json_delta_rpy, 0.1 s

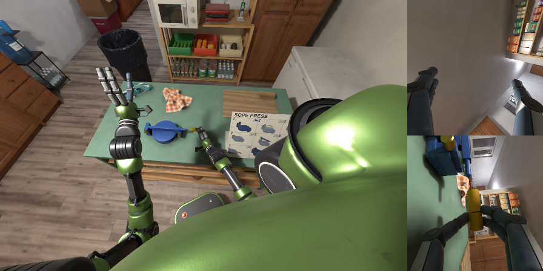R 522 -202 76, 100 4 5, -5 0 100, 15, tips 0 -16 144, 12 17 146, -12 15 146. L 556 49 535, 61 -23 76, 72 -26 -65, 126, tips 0 75 145, 12 -74 147, -12 -74 147. Base. Camera 92 -29 818, 45 -22 -87, -43 -90 0

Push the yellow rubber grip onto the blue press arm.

{"right": {"position": {"x": 2.9, "y": 4.9, "z": 0.2}, "grip": 0.00}}
